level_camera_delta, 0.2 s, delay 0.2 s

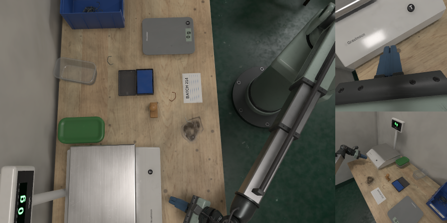R 32 970 -113, -77 56 31, 37 0 93, 1. Camera 1035, 1 98 21, 100 -1 0

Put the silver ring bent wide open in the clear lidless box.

R446439543500508500499
